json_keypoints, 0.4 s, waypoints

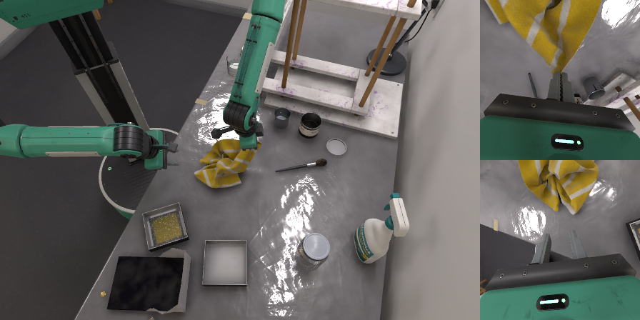R 475 141 116, -13 46 -88, 88 -35 -31, 34. L 529 402 101, -9 30 -95, -89 40 21, 2. Camera 1034 119 948, -47 21 -86, 43 90 -1
{"right": {"points": [490.4, 85.9, 222.0, 451.6, 150.6, 124.8, 499.1, 131.5, 108.1]}, "left": {"points": [540.4, 366.7, 215.4, 519.3, 406.6, 103.7, 539.1, 397.8, 99.0]}}

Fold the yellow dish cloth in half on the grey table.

{"right": {"points": [488.7, 100.8, 218.3, 449.8, 160.0, 118.1, 497.7, 146.1, 104.6]}, "left": {"points": [540.3, 365.8, 215.4, 519.9, 405.6, 103.6, 537.8, 397.8, 99.3]}}
